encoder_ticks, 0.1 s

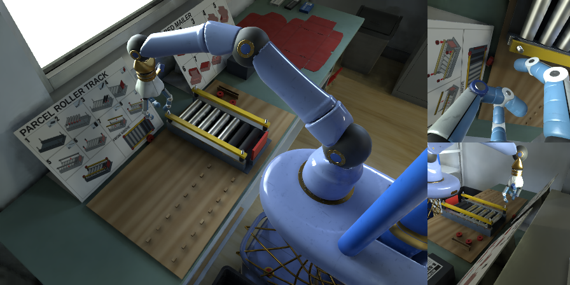R joints 8 59 33 56 -30 73 -146, 666 66 145, -1 -1 -100, -97 25 1, 48, tips 0 28 99, 29 17 147, -29 17 146. Torso joints 520. Base. Camera 78 549 900, 35 -50 -79, -82 -57 0
2140,2720,2420,2684,1712,2874,389,48,0,28,99,29,17,147,-29,17,146,520,0,0,2048

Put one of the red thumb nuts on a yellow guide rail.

2077,2817,2405,2569,1698,2878,396,48,0,28,100,29,17,147,-29,17,146,520,0,0,2048
